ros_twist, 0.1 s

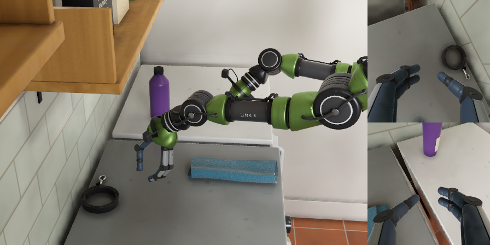R 607 -340 117, 55 -36 -75, -43 -90 11, 36, tips 0 -27 145, 12 26 147, -12 26 147. L 781 59 132, 35 21 -91, 80 -57 18, 34, tips 0 26 146, 12 -25 147, -12 -25 147. Camera 545 1277 970, 10 -87 -49, -99 -11 -1

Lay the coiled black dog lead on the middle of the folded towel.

right_twist: {linear: {x: 0.036, y: -0.027, z: 0.006}, angular: {x: 0.00, y: -0.04, z: 0.00}}
right_gripper: {position: 0.036}
right_thumb: {thumb_x: 0.000, thumb_y: 0.000, thumb_z: 0.000}
right_index: {index_x: 0.000, index_y: 0.000, index_z: 0.000}
right_middle: {middle_x: 0.000, middle_y: 0.000, middle_z: 0.000}
left_twist: {linear: {x: 0.000, y: 0.000, z: 0.000}, angular: {x: 0.00, y: 0.00, z: 0.00}}
left_gripper: {position: 0.034}
left_thumb: {thumb_x: 0.000, thumb_y: 0.000, thumb_z: 0.000}
left_index: {index_x: 0.000, index_y: 0.000, index_z: 0.000}
left_middle: {middle_x: 0.000, middle_y: 0.000, middle_z: 0.000}
